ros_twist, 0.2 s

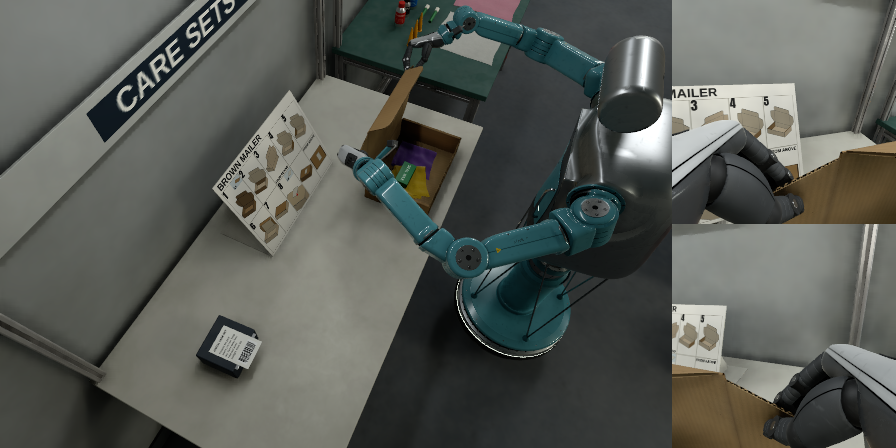R 665 -196 246, 2 70 -71, 100 -3 0, 0, tips 16 40 124, 21 52 125, 6 52 126. L 673 200 246, -1 -71 -71, -100 1 0, 0, tips 15 -39 123, 20 -52 125, 4 -52 124. Base. Camera 378 986 1228, 22 -48 -85, -90 -43 0

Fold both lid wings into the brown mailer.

right_twist: {linear: {x: -0.021, y: 0.003, z: 0.006}, angular: {x: 0.04, y: 0.02, z: -0.65}}
right_gripper: {position: 0.000}
right_thumb: {thumb_x: 0.000, thumb_y: 0.000, thumb_z: 0.000}
right_index: {index_x: 0.000, index_y: 0.000, index_z: 0.000}
right_middle: {middle_x: 0.001, middle_y: -0.006, middle_z: 0.000}
left_twist: {linear: {x: -0.020, y: 0.002, z: 0.002}, angular: {x: 0.00, y: 0.00, z: 0.65}}
left_gripper: {position: 0.000}
left_thumb: {thumb_x: 0.000, thumb_y: 0.000, thumb_z: 0.000}
left_index: {index_x: 0.000, index_y: 0.000, index_z: 0.000}
left_middle: {middle_x: 0.000, middle_y: 0.000, middle_z: 0.000}
cmd_vel: {linear: {x: 0.000, y: 0.000}, angular: {z: 0.00}}
